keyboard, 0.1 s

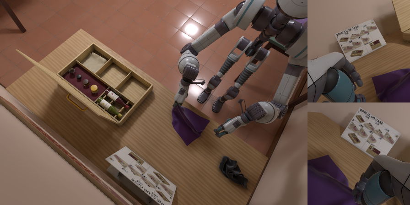R 273 1247 537, 3 100 -6, -51 -3 -86, 0, tips 20 49 153, 30 57 153, 6 63 154. L 514 1211 355, -28 96 5, 70 17 70, 20, tips 21 -38 153, 30 -78 154, 6 -78 154. Base. Camera 2197, 7 91 40, 100 -8 0

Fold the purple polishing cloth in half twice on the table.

R> a5 f4 w4 L> a5 f1 w4 e1
